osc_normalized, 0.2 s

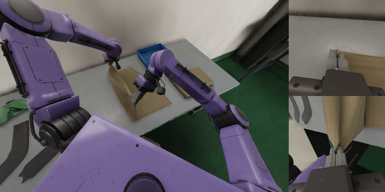R 281 160 1029, -61 31 -73, 58 -46 -67, 4. L 515 511 935, 14 56 -82, 76 -59 -27, 6. Base. Head 26 60. Camera 110 29 1436, 45 22 -87, 43 -90 0

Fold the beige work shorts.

[0.087, -0.069, -0.097, 0.022, 0.003, -0.007, 1.00, 0.053, -0.037, -0.050, 0.006, 0.041, 0.007, 0.91, 0.000, 0.000, 0.000, 0.000, 0.000]
